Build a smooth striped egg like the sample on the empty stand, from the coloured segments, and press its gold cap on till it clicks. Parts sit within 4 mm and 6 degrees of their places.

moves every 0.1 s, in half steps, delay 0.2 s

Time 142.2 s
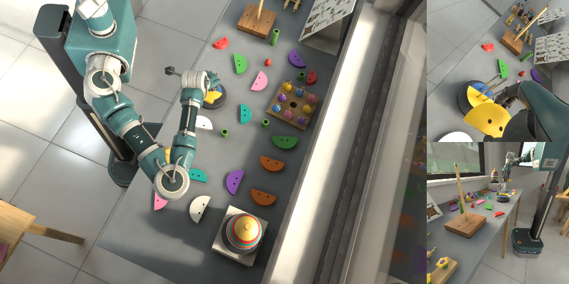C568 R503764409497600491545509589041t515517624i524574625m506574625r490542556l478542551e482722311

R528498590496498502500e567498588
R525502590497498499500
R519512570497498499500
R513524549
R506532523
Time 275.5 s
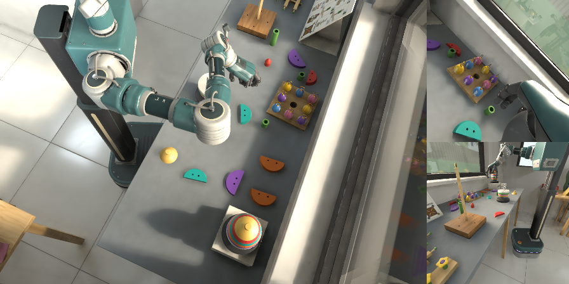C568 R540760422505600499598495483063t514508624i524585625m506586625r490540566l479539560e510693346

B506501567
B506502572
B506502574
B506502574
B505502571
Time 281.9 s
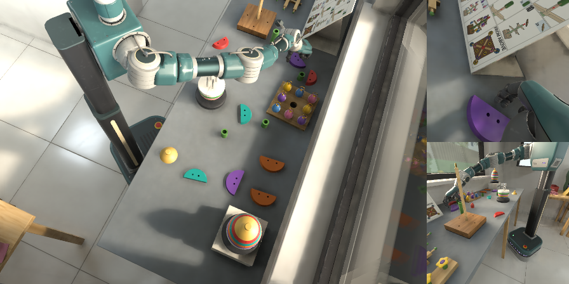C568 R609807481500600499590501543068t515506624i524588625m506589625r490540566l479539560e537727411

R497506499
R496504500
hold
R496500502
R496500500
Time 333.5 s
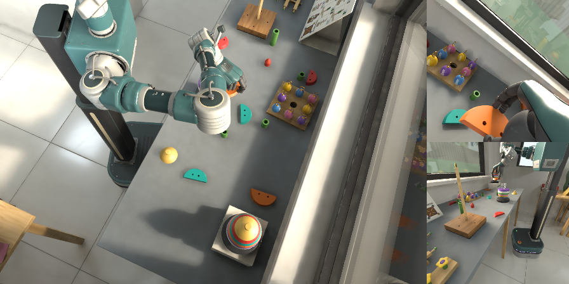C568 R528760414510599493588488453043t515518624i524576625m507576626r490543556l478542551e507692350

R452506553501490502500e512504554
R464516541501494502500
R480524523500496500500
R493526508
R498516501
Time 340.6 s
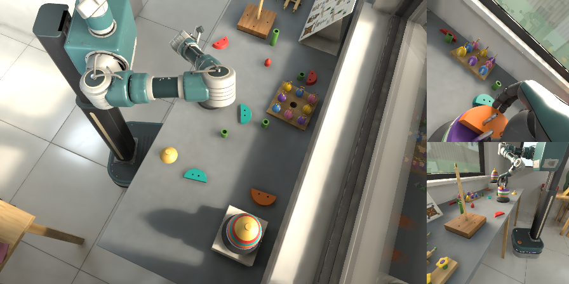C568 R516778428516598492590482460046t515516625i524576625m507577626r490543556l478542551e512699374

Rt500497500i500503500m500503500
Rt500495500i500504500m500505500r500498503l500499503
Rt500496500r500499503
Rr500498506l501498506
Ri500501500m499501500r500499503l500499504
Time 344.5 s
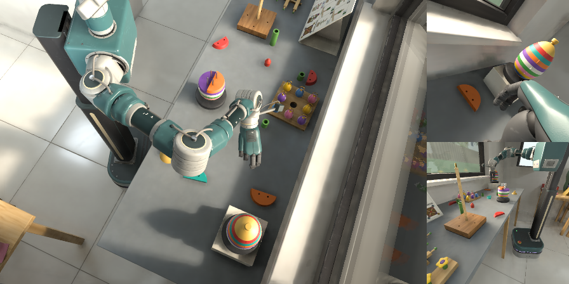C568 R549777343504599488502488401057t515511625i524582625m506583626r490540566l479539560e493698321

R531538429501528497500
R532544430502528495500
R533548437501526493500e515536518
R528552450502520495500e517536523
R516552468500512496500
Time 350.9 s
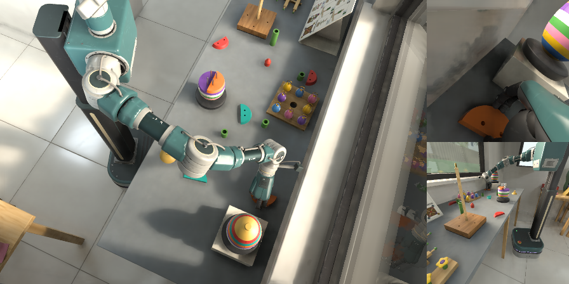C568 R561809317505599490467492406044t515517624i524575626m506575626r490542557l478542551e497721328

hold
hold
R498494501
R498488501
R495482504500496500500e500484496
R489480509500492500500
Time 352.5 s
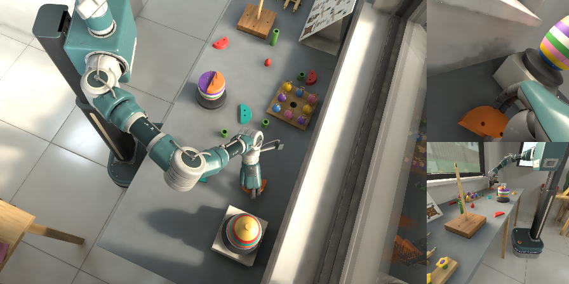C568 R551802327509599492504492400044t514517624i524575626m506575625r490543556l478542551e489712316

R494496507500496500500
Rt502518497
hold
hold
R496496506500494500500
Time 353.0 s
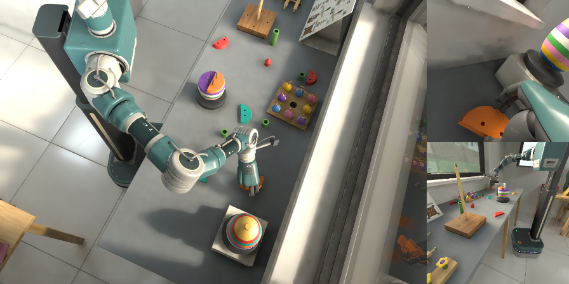C568 R549802329509599493510492401044t514517624i524575626m506575625r490543556l478542551e487712315

R492494510500488500500
R490494516499484498500
R489492518499478498500
R486492522500472500500e477506480
R484490527500466500500e474506477
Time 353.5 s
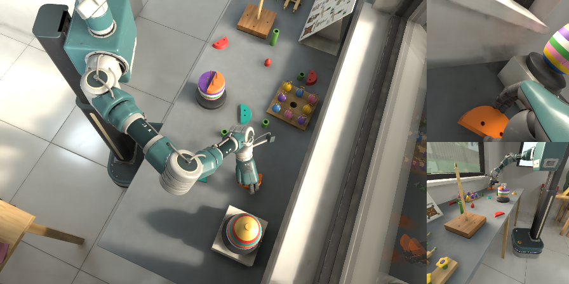C568 R548801332511599494522492403044t515516624i524575626m506575625r490543556l478542551e485711313

R483488530500464500500
R485486529500464500500
R485490529500464500500
R482490528500464500500
R482490528500464500500
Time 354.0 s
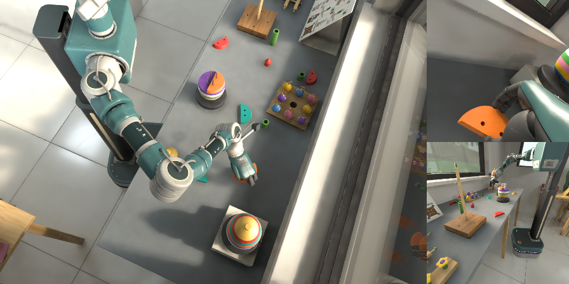C568 R544798338512599497550492414044t515516624i524575626m506575625r490543556l478542551e480710308

R483490530500464500500
R483490530502464499500e469504481
R485488529502464499500e467506480
R484488527500464500500e473500484
R484490527500464500500e476494487
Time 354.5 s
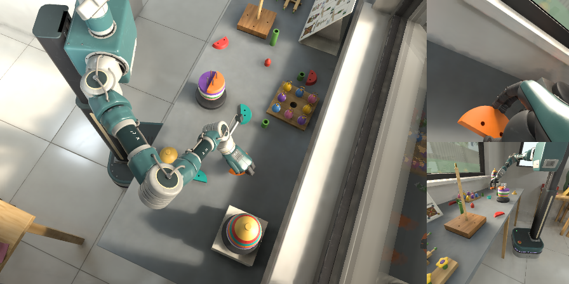C568 R540796346512599502576492435044t515516624i524575626m506575625r490543556l478542551e473710303

R485490529500464500500
R483488530500466500500
R482488528502466499500e465508485
R484488527502464499500
R484492527500464500500
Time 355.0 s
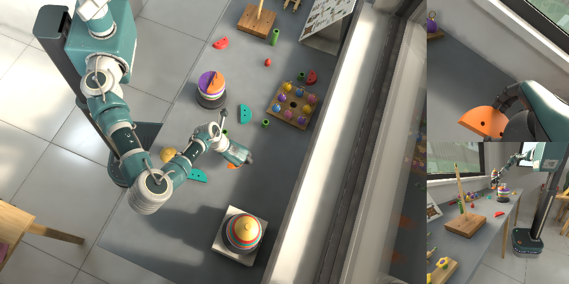C568 R536793354511599506594492467044t515516624i524575626m506575625r490543556l478542551e465709298

R485492529500464500500
R485490531500464500500
R485490529500464500500
R485488529502464499500e479502492
R485484529502464499500
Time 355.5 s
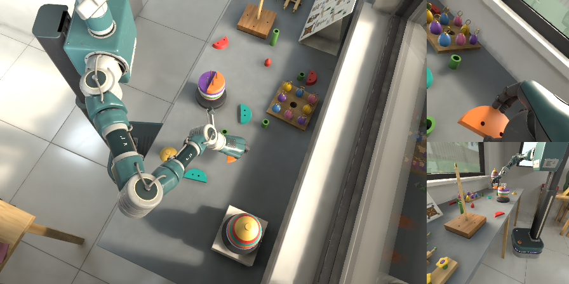C568 R532791362508599509600492501044t515516624i524575626m506575625r490543556l478542551e460708296

R484482527500464500500
R486482528500464500500
R486482528500466500500e491494495
R486478526500466500500e488498497
R485476525502464499500e490492498
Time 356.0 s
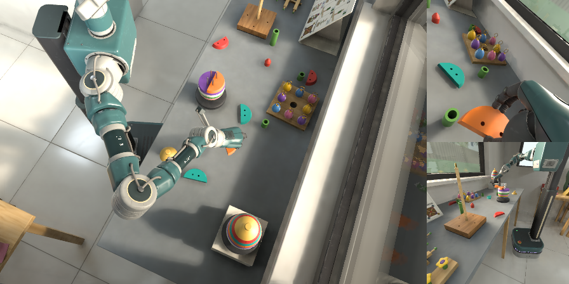C568 R529787368505599511594492532044t515516624i524575626m506575625r490543556l478542551e458706295

R486476526502464499500e498488501
R486476528500464500500e503490501
R486474528500464500500e506492504
R486474528500464500500e505494502
R486476528500464500500
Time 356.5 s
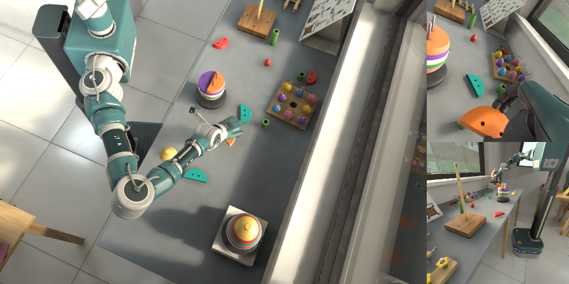C568 R525780375501599513579491561044t515517624i524575626m506575625r490543556l478542551e457704295

R485476529500462500500
R483476530500462500500
R485476529501464502500
R485476529501464502500
R485476529500464500500
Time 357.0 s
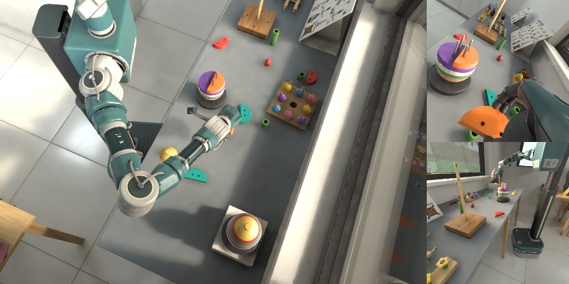C568 R521774382497599512553491584044t515517624i524575626m506575625r490543556l478542551e460702297

R484476527500464500500
R484476527502464499500
R484476527503464501500e526496514
R484476527501464502500
R486476528498464501500
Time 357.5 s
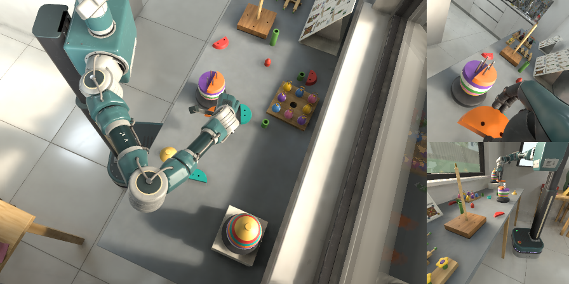C568 R517767390492599511519490598043t515517624i524575626m506575625r490543556l478542551e468702300

R486476528500464500500
R485474529500464500500
R483476530500464500500
R486480533500464500500
R488484536500464500500e543492536
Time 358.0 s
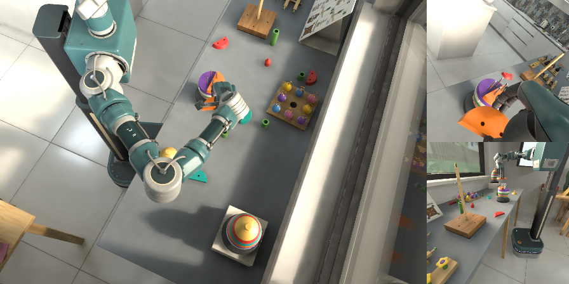C568 R514761396489599508488491599043t515517624i524575626m506575625r490543556l478542551e476702305

R488488541498466501500
R488492545498466501500
R488496547500464500500
R488500550500464500500
R486500551500464500500e545502556
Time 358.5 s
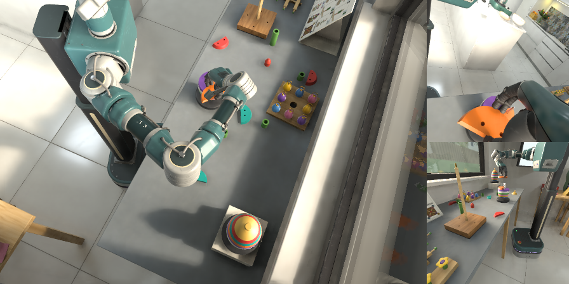C568 R511758408486599503452491587043t515517624i524575626m506575625r490543556l478542551e491701318

R487498552500464500500e547500564
R488498551500464500500e543502566
R488500551500466500500e540506568
R488500551500466500500e536508569
R488500551500464500500e532504571
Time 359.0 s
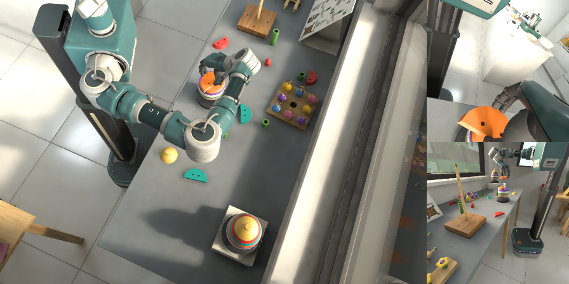C568 R508758420486599499428491569043t515517624i524575626m506575625r490543556l478542551e501701332

R488502550500464500500e528504571
R489510543499472498500
R491518533499478498500
R495526518500488500500
R498528505
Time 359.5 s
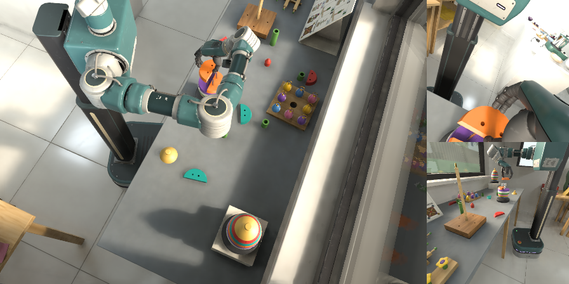C568 R506759432487599494411491544043t515517624i524575626m506575625r490543556l478542551e509702351

R498518501
hold
hold
hold
R498502501
R498504501500498500500
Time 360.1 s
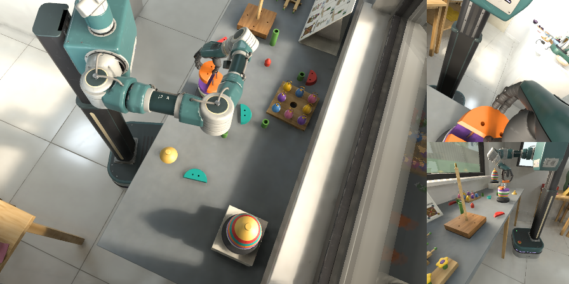C568 R505764433487599494409491541043t515517624i524575626m506575625r490543556l478542551e510706354

R496504502
R497504503498498501500t501518497i500491498m499491498
R497504503
R499504503
R498504501
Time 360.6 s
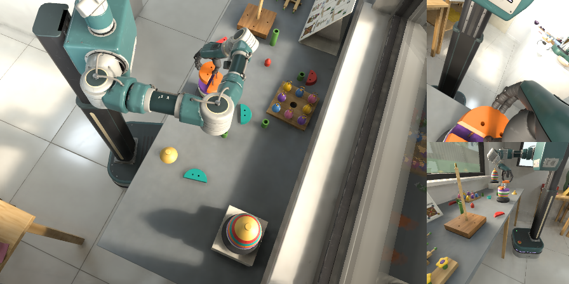C568 R505765433487599493409490540043t515516624i524575625m506575625r490543556l478542551e510707355

R498504501
hold
R499502503t501514497i499492499m500491498
R497504503t499491502i500504501m501504501r500497510l501497509
R498500501t499489503m501505502
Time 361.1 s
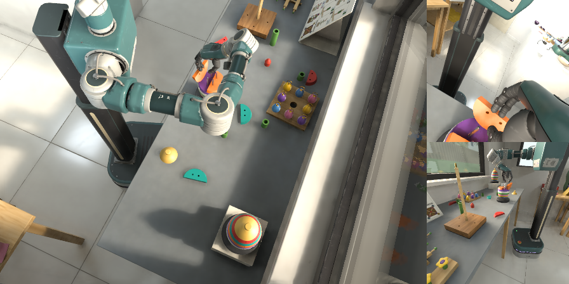C568 R505766433487599494409490540019t516533622i524566624m505567624r490543556l478542551e510707355

R498496501
Ri500502501r500500502
Rr500500501
hold
hold
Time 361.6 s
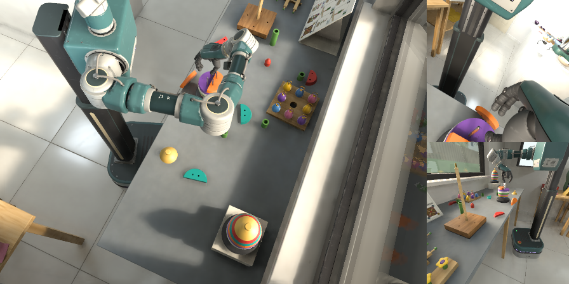C568 R505766433487599494409490540032t515523624i524571625m506570625r490541565l478539559e510707355

hold
hold
hold
hold
hold
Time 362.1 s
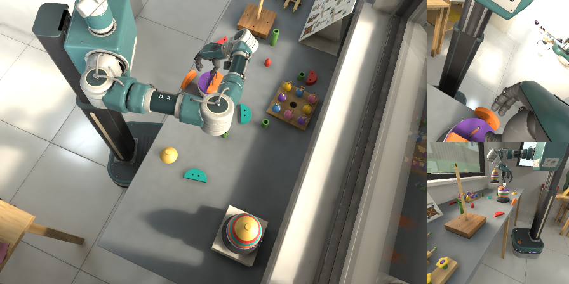C568 R505766433487599494409490540033t515523624i524571626m506570625r490540566l478539560e510707355

hold
hold
B498501500
B491504500
R497500503 B479510500
B466517500
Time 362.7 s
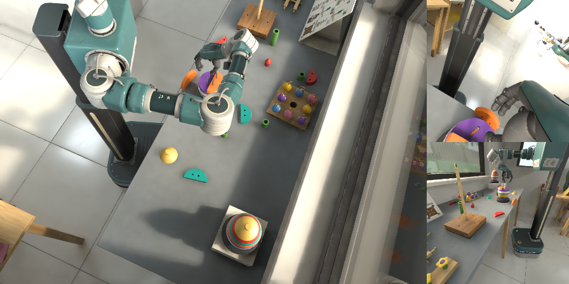C568 R505766433486599494409490540033t515523624i524571626m506570625r490540566l478539560e509707356

B455522500
B449525501
B446526501
B448525500
B453522500
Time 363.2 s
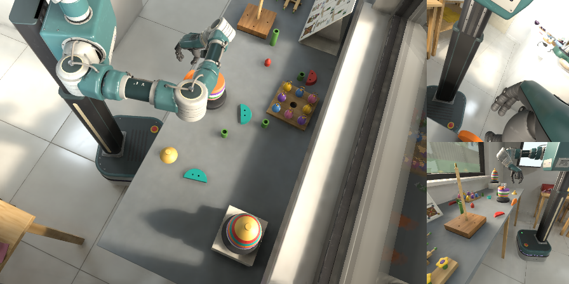C568 R480766448487599493409491539033t515523624i524571626m506570625r490540566l478539560e486707369

B462518500
B473513500
B486507500
hold
hold
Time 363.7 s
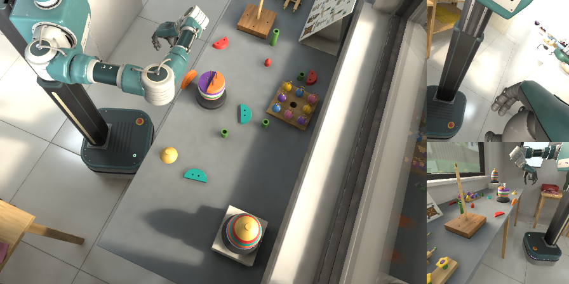C568 R463766457487599493409491540033t515523624i524571626m506570625r490540566l478539560e469707378

hold
hold
hold
hold
hold
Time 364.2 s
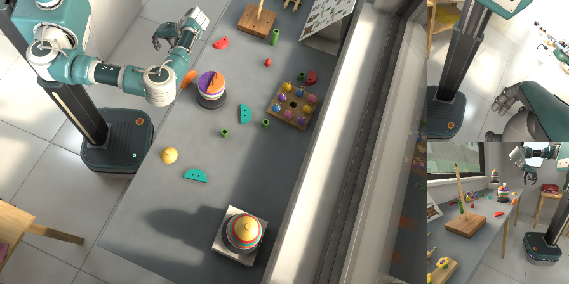C568 R463766457487599494409490540033t515523624i524571626m506570625r490540566l478539560e468707379

hold
R502504495504502498500
R504508489508504494500
R509514481511506491500
R513520476517508488500
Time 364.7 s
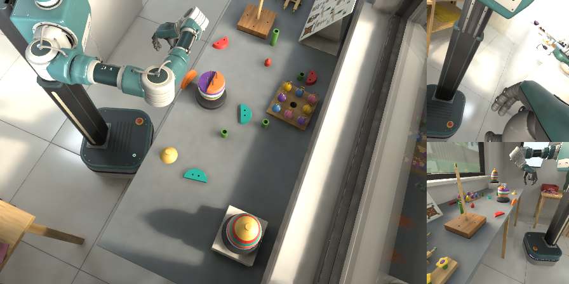C568 R464767456488599496409491540033t515523624i524571626m506570625r490540566l478539560e468708378

R518526468522510486500
R520530462526512484500
R522530461525514482500e461524425
R522532461525514482500e459522429
R523534463527514483500
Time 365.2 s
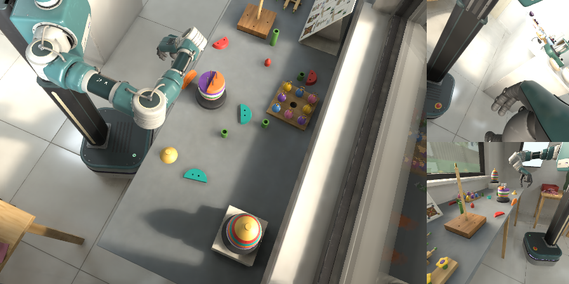C568 R469773448501599515412494547033t515523624i524571626m506570625r490540566l479539560e462712362

R524538465526514484500
R526546475522512486500
R525552488517508488500
R522550501e492528502
R516544510e505520515
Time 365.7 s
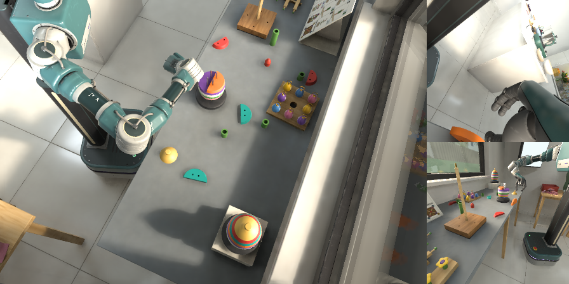C568 R477784440518592536418495557033t515523624i524571626m506570625r490540566l479539560e450721345

R511532515e507516516
R507524510e505514511
R502510505e502506504
Re500502500
hold
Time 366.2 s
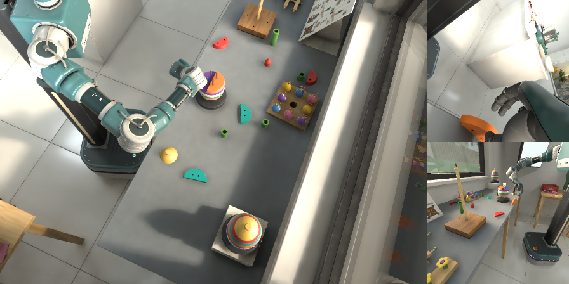C568 R481794442520591537418495557033t515523624i524571626m506570625r490540566l479539560e450727348

hold
R499502503
R502504504
R501506506
R502506508
R502510508499498498500
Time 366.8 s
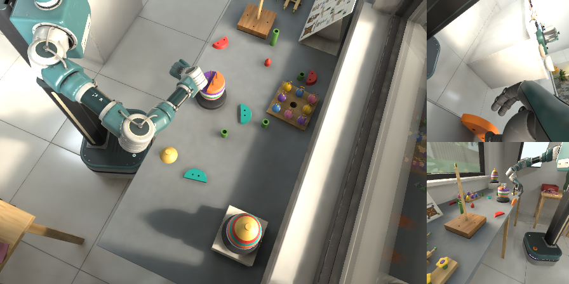C568 R481794442520591537418495557033t515523624i524571626m506570625r490540566l479539560e451728349

R502514510
R502516510
R504514509
R502514508
R502514508
